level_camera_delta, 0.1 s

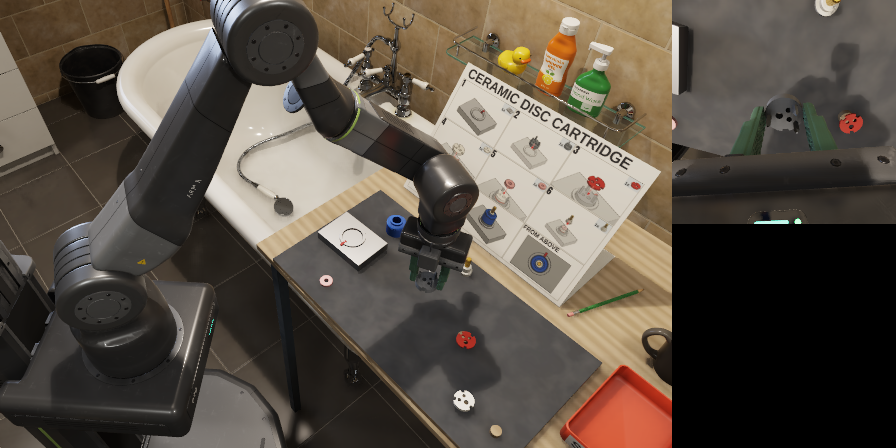R 167 816 588, 0 100 -1, 92 0 -40, 39. Base. Camera 903, 0 75 66, 100 0 0

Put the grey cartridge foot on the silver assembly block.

R467500533501511500495 B500500500
